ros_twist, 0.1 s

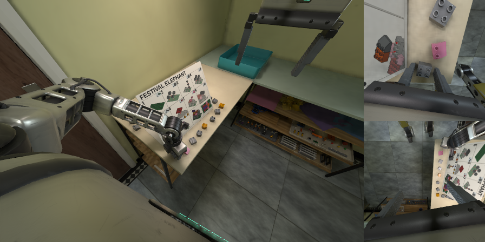R 444 -25 1219, 0 0 -100, 0 100 0, 110. L 329 171 799, 0 0 -100, -41 -91 0, 47. Base. Head 25 50. Camera 110 33 1348, 58 27 -77, 42 -91 0

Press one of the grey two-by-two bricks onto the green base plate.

right_twist: {linear: {x: 0.000, y: 0.000, z: 0.000}, angular: {x: 0.00, y: 0.00, z: 0.00}}
right_gripper: {position: 0.110}
left_twist: {linear: {x: 0.000, y: -0.001, z: -0.005}, angular: {x: 0.00, y: 0.00, z: 0.00}}
left_gripper: {position: 0.000}
cmd_vel: {linear: {x: 0.000, y: 0.000}, angular: {z: 0.00}}
head: {pan: 0.00, tilt: 0.00}
